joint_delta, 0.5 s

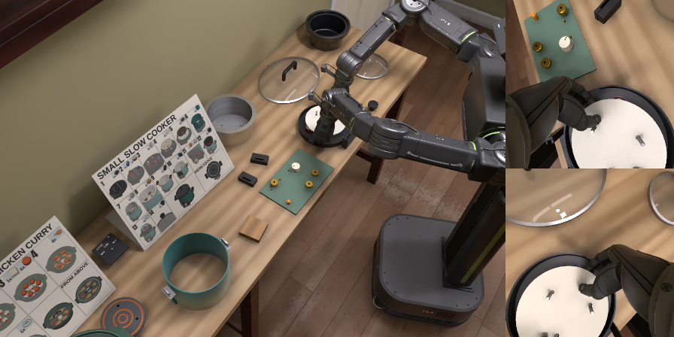R joints 101 43 -119 99 89 -63 158, 544 -181 48, 23 59 -77, -10 -78 -62, 19, tips 12 23 104, 18 59 106, 3 52 106, -11 53 102, -23 54 92. L joints 98 4 -117 71 100 -65 147, 566 -55 48, 2 -59 -81, -19 -79 58, 17, tips 13 -23 104, 18 -54 105, 3 -51 105, -11 -54 103, -23 -52 92. Torso joints 730. Base. Camera 565 1148 1399, 12 -59 -80, -98 -19 0

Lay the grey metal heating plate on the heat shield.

R506515501503503495487498t500500500i500496499m500500500l500500500 L505513502507500497494500t500500500i500500500m500500500r500500499l500500500 B500500500
